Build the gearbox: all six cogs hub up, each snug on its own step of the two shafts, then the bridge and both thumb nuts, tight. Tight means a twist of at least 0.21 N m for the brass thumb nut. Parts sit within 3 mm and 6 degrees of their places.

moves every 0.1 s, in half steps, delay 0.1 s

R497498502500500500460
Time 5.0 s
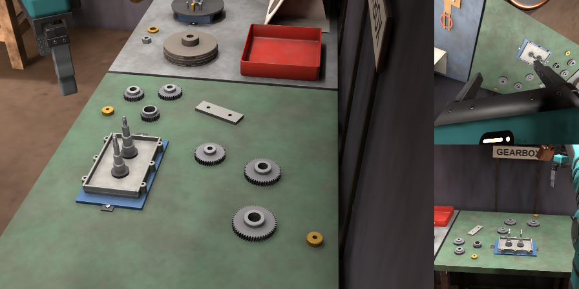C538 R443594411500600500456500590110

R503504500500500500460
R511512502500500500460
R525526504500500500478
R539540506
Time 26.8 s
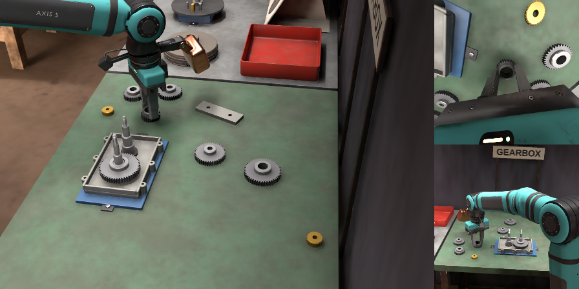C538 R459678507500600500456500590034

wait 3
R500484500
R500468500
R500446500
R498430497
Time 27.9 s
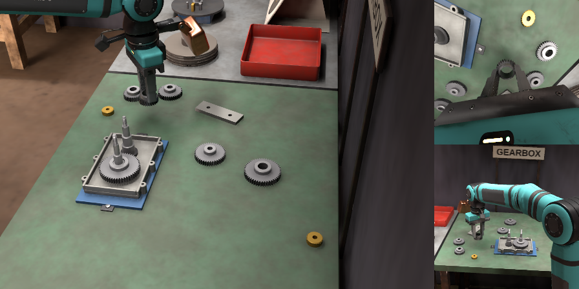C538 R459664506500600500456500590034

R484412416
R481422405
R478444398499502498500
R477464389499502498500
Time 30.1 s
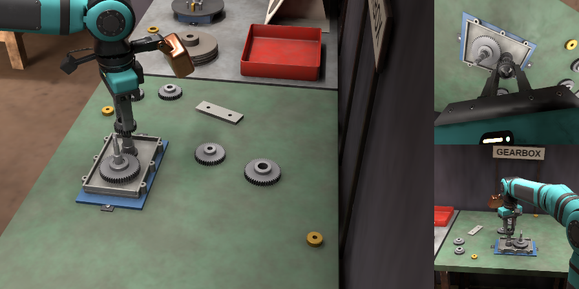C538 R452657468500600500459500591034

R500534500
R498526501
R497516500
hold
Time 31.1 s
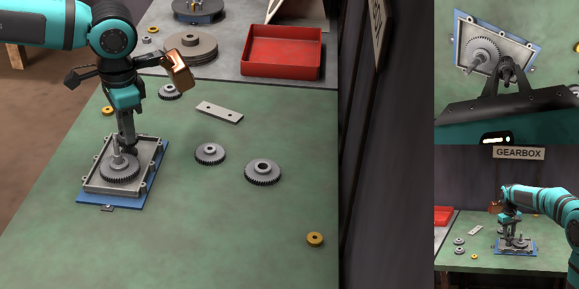C538 R452665468500600500459500591034

R498506501
R497508500
R497510500
R497510500
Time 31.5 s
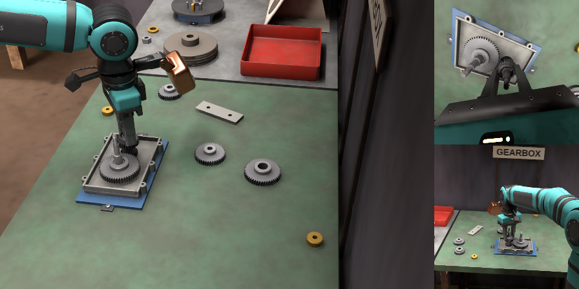C538 R452666468500600500459500591034

R498510501
R498510501
R498510501
R498508501
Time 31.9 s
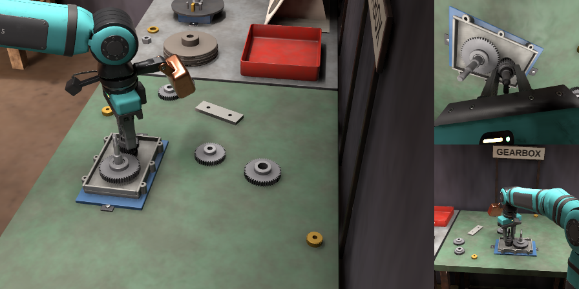C538 R452669468500600500459500591033

R497506500
R497504500
hold
hold
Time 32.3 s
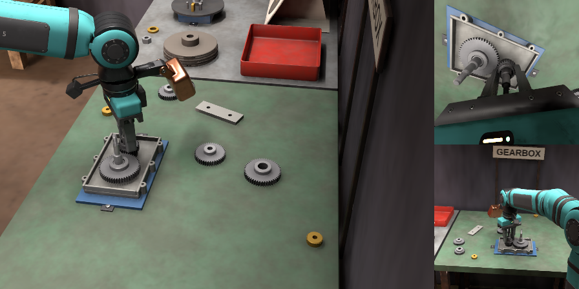C538 R452670468500600500459500591033

hold
R500502500
R500506500
R500508500
R497508500
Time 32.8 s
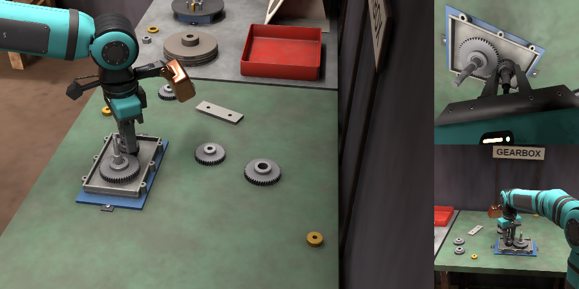C538 R452671468500600500459500591033

R497508500
R497508500
R497510500
hold
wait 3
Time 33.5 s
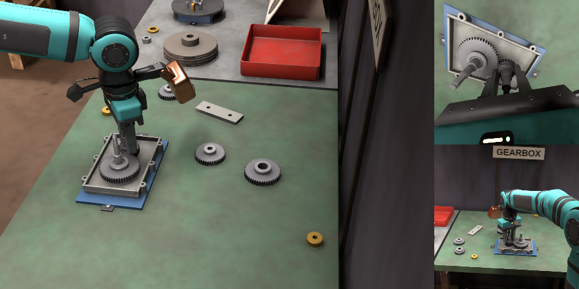C538 R452672468500600500459500591033

hold
hold
R497506500
R497502500500500500517
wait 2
R497500500
hold
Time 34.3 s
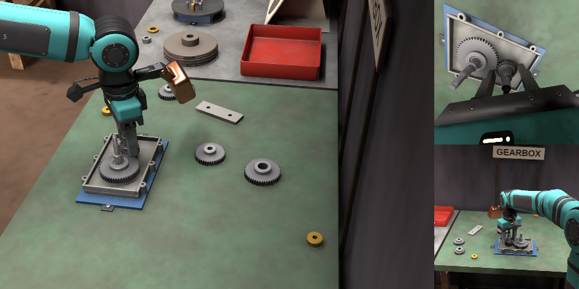C538 R452672468500600500459500591050

hold
R497486500
R497472500
R497448500
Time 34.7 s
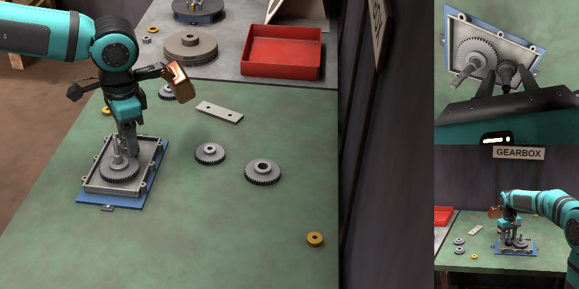C538 R452671468500600500459500591050

R500428500
R498406501
R499392506
R495392523
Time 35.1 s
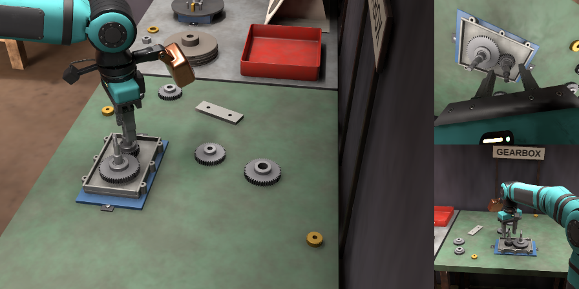C538 R452660468500600500459500591050

R494406546
R492440577
R491472600
R488496617501498502500
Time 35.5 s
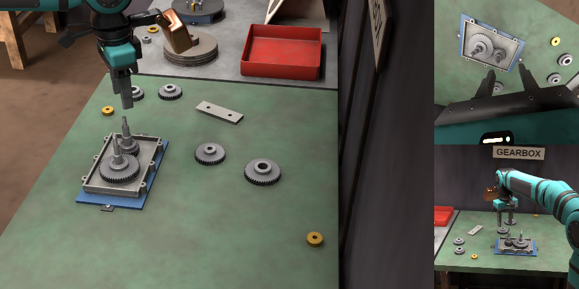C538 R451646476501600500459500591050

R487504623
R487510625501496502500
R487516623
R488530620
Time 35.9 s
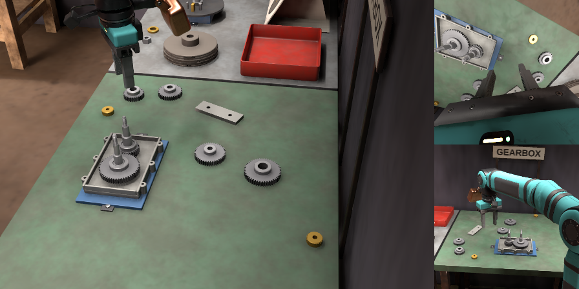C538 R449647496500600500458500591050

R491546615502498499500
R491558610
R491564605502498499500
R492562592
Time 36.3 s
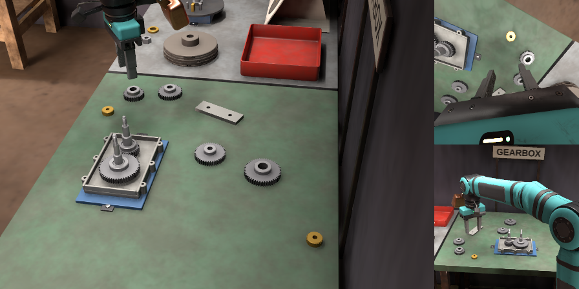C538 R448654514500600499457501590050

R493554579501498502500
R494542561
R495530545
R496518525
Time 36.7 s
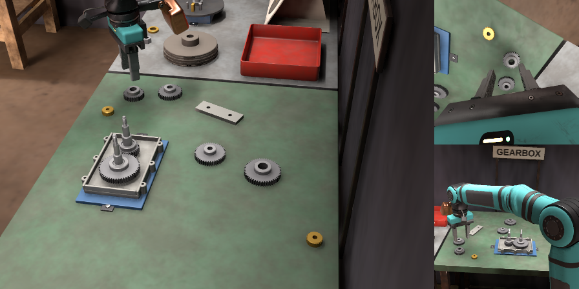C538 R447663527500600499456500590050

R498508511502500499500
hold
hold
hold
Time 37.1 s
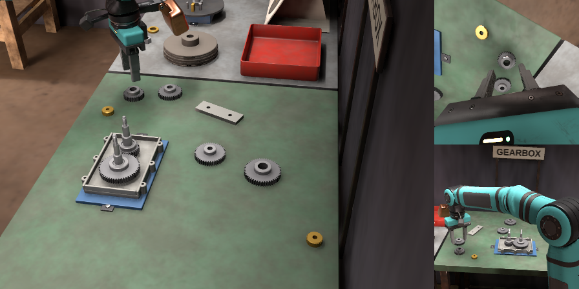C538 R447665529500600500456500590050

R499506498500500500496
R497514500
R497528500
R497538500
R497544500
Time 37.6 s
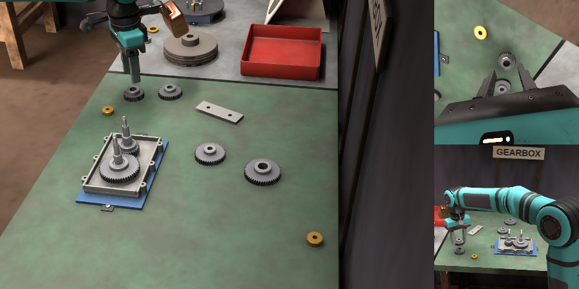C538 R447667530500600500456500590046

R498546501
R497538500
R499532498
R499518498
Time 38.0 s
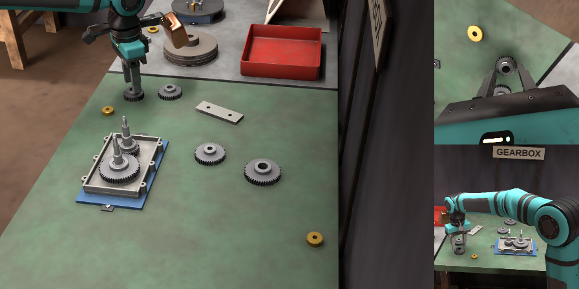C538 R447675530500600500456500590046

hold
hold
hold
R499498498500500500460
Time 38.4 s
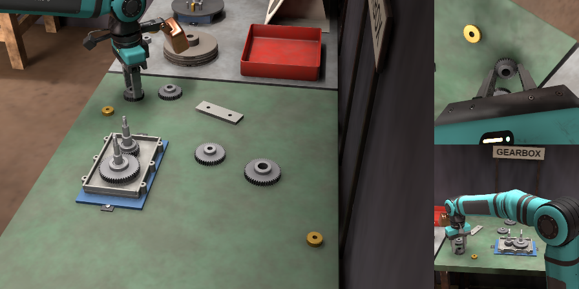C538 R447677530500600500456500590046

R499498498500500500460
R499498498500500500460
hold
hold
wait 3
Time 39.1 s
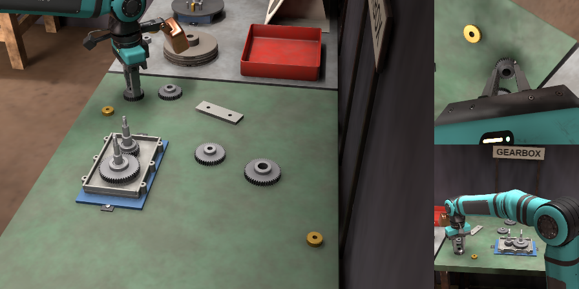C538 R447677530500600500456500590032

R499484498
R499470498
R499446498
R499426496
R499408486
